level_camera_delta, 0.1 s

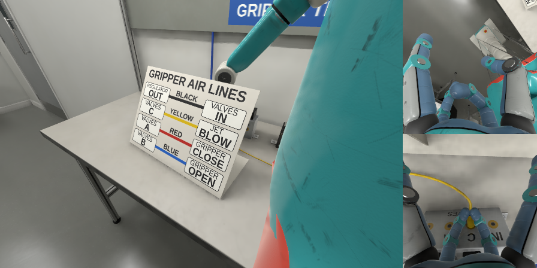R 92 359 553, 6 99 9, -18 -8 98, 93, tips 0 -98 106, 95 0 109, 0 8 124, -8 0 124. L -311 -198 56, 0 100 0, 54 0 84, 50, tips 0 32 123, 73 0 123, 0 -32 123, 17 0 79. Base. Head -57 35. Camera 408, 0 58 81, 100 0 0

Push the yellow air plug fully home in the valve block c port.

R497501497500500500486t500500500i500500501m500496499r505500499 L500500500500500500499t500500500m500500500r500500500 B500500500
